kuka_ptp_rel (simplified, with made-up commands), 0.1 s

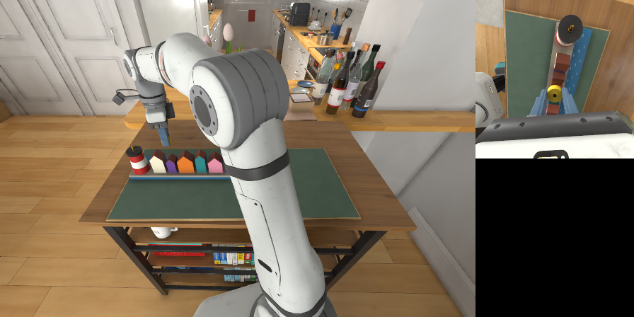R joints -23 21 83 0 77 -67, 560 215 175, 0 -1 -100, 100 0 0, 28. Torso joints 455. Base. Head -15 42. Camera 4 128 553, 72 -19 -67, -26 -97 0

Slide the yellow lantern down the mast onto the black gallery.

PTP_REL {A1 -1.67, A2 2.80, A3 -4.52, A4 0.00, A5 1.72, A6 1.67}
GRIP(18.4)
